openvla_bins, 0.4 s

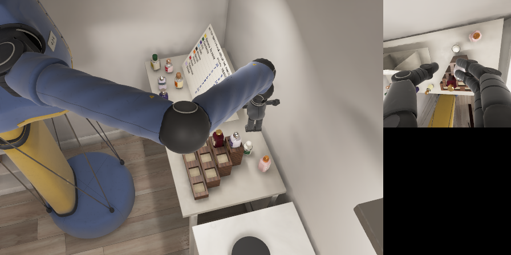R 240 -34 1450, 1 37 93, 4 93 -37, 38, tips 0 -31 176, 15 29 178, -15 30 178. Base. Camera 1456, 1 -55 -83

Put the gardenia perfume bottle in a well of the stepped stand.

144 130 133 136 74 47 64 128 128 128 128 128 128 128 128 128 128 128 128
